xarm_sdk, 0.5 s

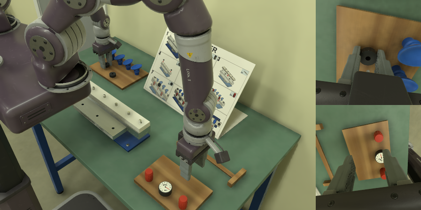R 211 -495 173, 0 0 -100, -100 0 0, 50. L 489 257 29, 0 0 -100, 100 0 0, 29. Base. Camera -219 -786 838, 54 53 -65, 70 -71 0
right.set_servo_cartesian([210.6, -494.8, 172.8, -180.0, 0.0, -89.8])
right.set_gripper_position(451)
left.set_servo_cartesian([488.5, 256.9, 28.6, -179.9, -0.1, 90.1])
left.set_gripper_position(261)
base.move(0.0, 0.0, 0.0)

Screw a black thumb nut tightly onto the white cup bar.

right.set_servo_cartesian([210.7, -494.7, 172.8, -180.0, 0.0, -89.8])
left.set_servo_cartesian([483.4, 253.8, 80.8, -179.9, 0.1, 90.6])
left.set_gripper_position(190)
base.move(-0.2, 0.0, 0.0)
